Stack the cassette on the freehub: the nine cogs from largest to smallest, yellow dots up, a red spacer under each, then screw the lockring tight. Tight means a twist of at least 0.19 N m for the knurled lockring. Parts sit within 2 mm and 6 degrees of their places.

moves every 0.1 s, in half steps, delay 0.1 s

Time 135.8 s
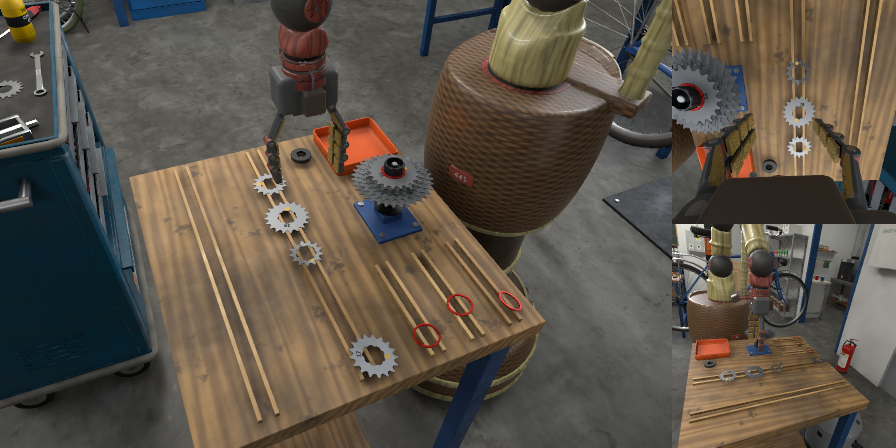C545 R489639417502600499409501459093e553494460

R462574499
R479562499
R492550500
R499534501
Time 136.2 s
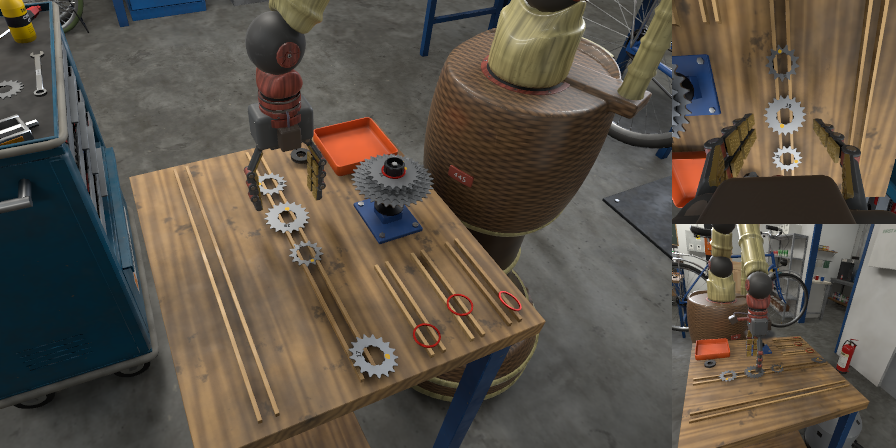C545 R481653417501600499409501459093e541504454

R501520501
R501508501
hold
hold
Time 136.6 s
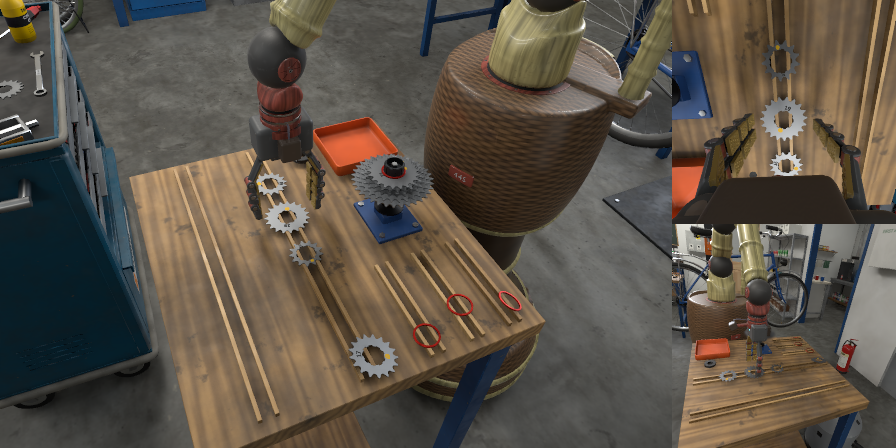C545 R481658417500600499409500459093e539508453

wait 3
R503496500
hold
hold
R503498500
R503508500
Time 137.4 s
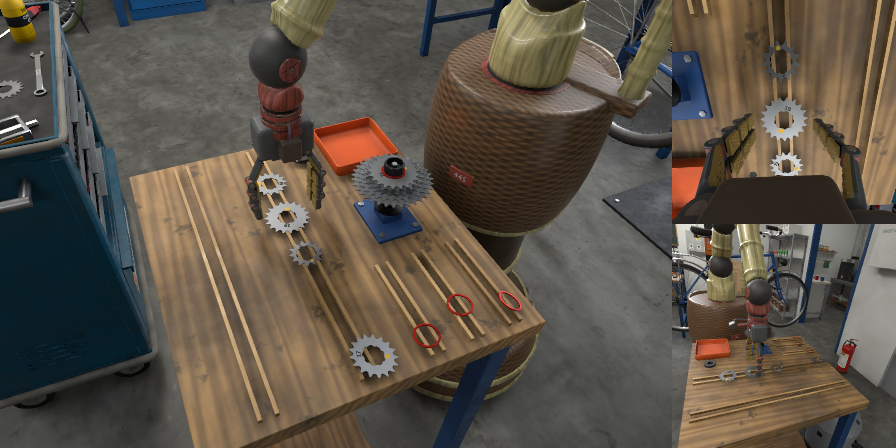C545 R481658417500600499409500459093e539507453

R503518500
R501522501
R501516501500502500481
R501510501
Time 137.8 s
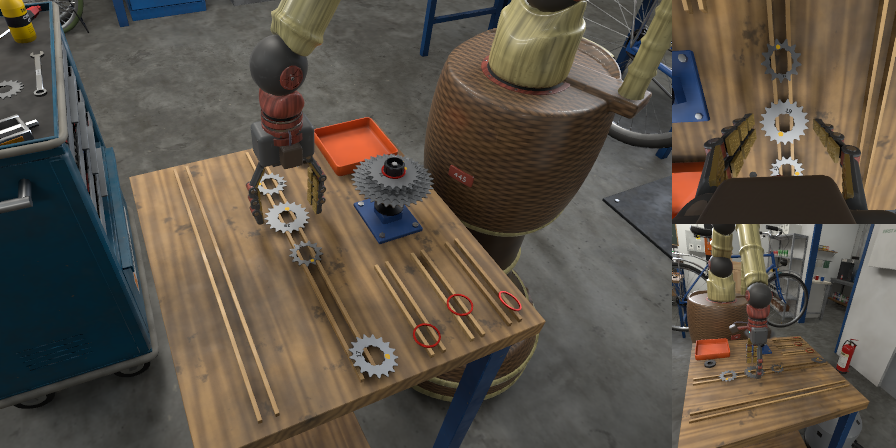C545 R481661416500600499409500459093e538509452

R501506501
hold
hold
hold
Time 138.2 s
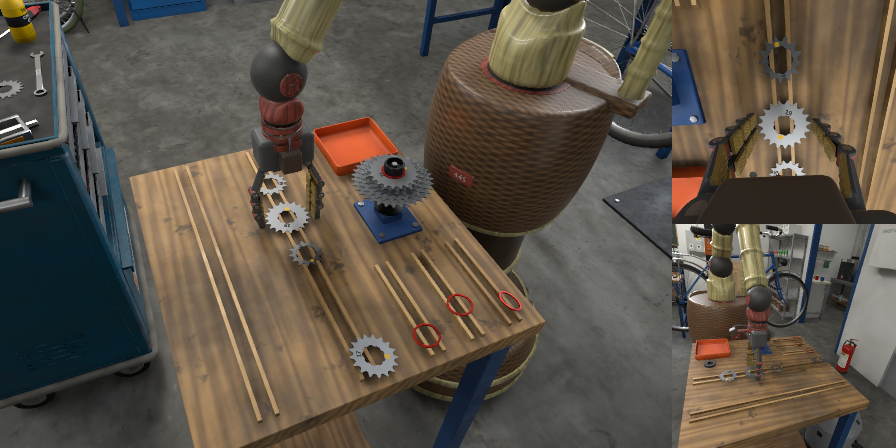C545 R481663416501600499408500460082e537511451

hold
hold
R501496501500500500493
R501496501500500500504
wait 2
R501486501
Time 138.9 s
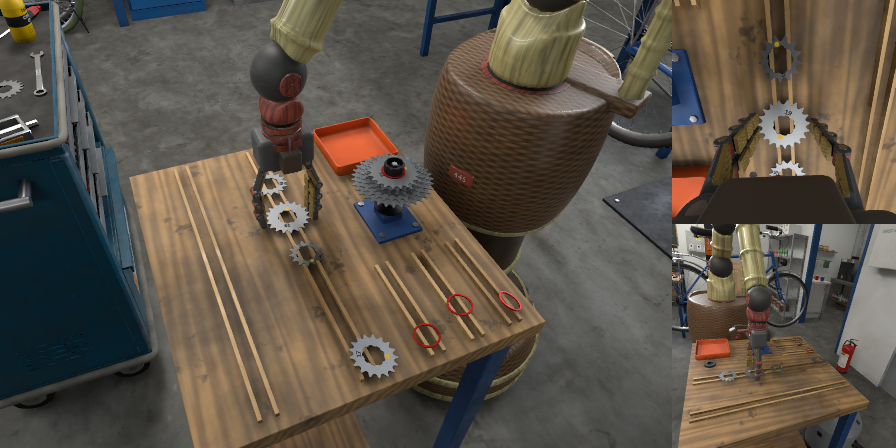C545 R481663416501600499408500460080e537511451

R501470501
R503442500500508500500
R508420500500520500500
R518400501500536500500
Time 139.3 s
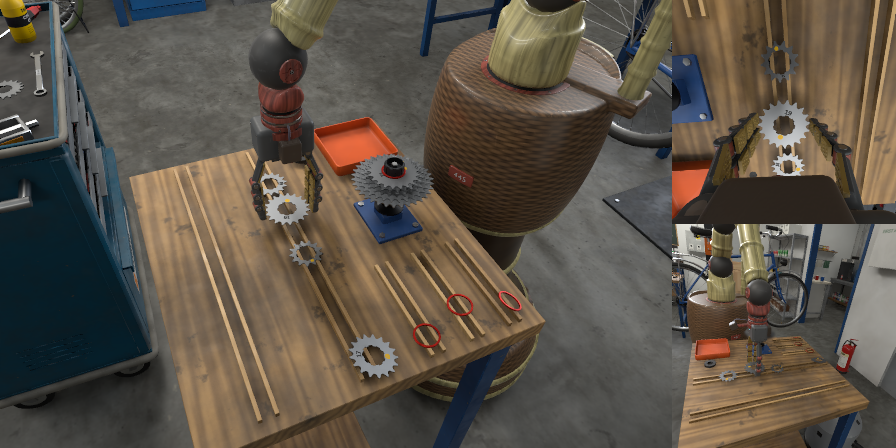C545 R482656416500600499407500464080e539508453

R531394502500548500500
R550400504501558499500
R565410505501566499500
R584430506500570497500
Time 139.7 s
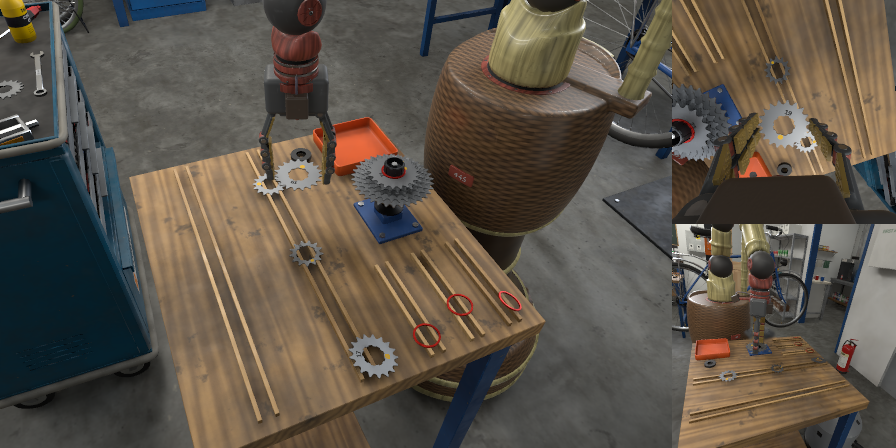C545 R489636417499600499400499498080e551495459

R596446507500572497500
R606468509500568497500
R608486510500564497500
R599502510500554497500
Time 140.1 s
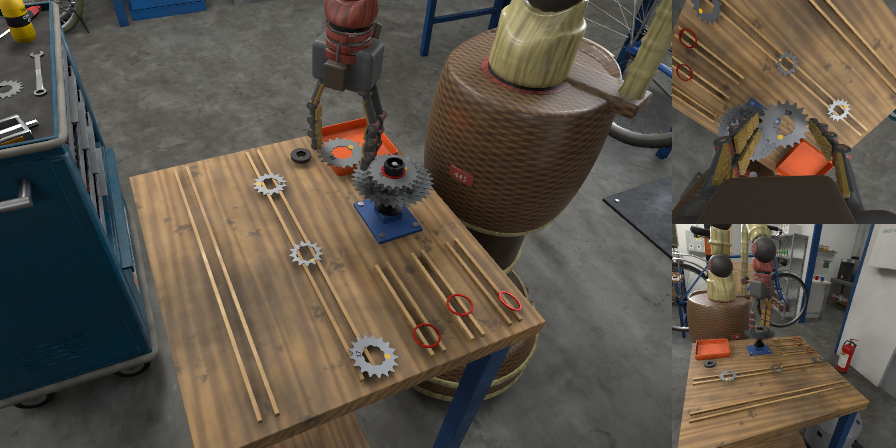C545 R508626418498600499411499546080e567486466

R585510508500544497500
R568516505500530497500
R552518504500520497500
R533514504500512497500
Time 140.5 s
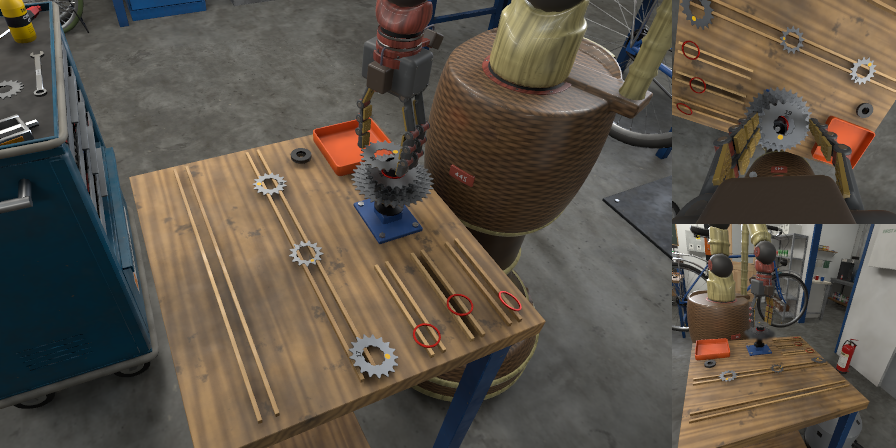C545 R524629419499600500427499569080e576483469

R518508504499508499500
R507502504
hold
hold
